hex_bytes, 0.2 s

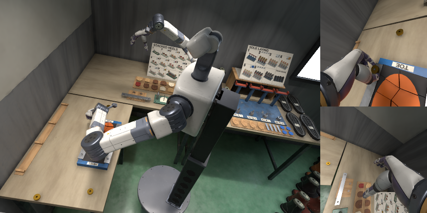R -38 634 1244, 0 100 0, -90 0 44, 96, tips 15 -12 123, 21 106 124, 4 106 125, -13 107 122, -28 104 102. L -260 1014 874, 0 100 0, 67 0 -74, 17, tips 14 -25 124, 15 -68 125, 7 -45 70, -10 -42 63, -22 -41 56. Camera 1066, 11 68 73, 99 -16 0

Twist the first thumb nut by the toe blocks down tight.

800800800800800800000800800800800800800800800800800800800800800800800800800800800800FFF80979F7F180B85F7F0800800800800800800800800800
